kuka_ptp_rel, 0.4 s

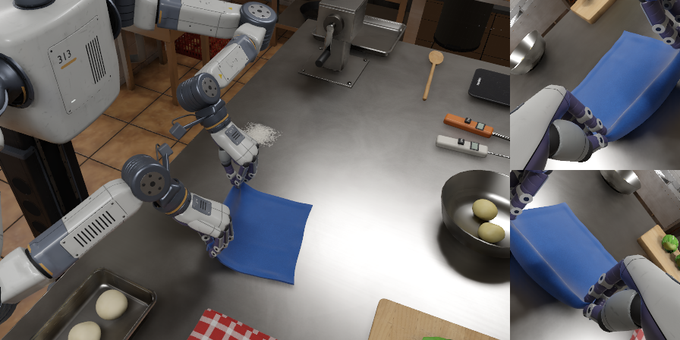R joints 43 48 -50 125 -137 78 -143, 492 -145 60, 0 0 -100, 91 41 0, 0, tips 15 40 125, 21 55 126, 5 54 125, -13 47 121, -28 49 109. L joints 75 31 -89 123 39 -88 85, 468 32 59, 0 0 -100, -99 14 0, 0, tips 16 -40 125, 21 -52 126, 2 -48 125, -13 -47 122, -28 -49 109. Torso joints 711. Base. Camera 800 -682 844, -27 67 -69, 92 39 1

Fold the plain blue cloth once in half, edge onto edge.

R: PTP_REL {A1 6.56, A2 -5.30, A3 0.12, A4 -9.68, A5 3.45, A6 1.05, A7 -4.82}
L: PTP_REL {A1 3.37, A2 0.49, A3 2.26, A4 -7.58, A5 5.08, A6 4.68, A7 -6.80}
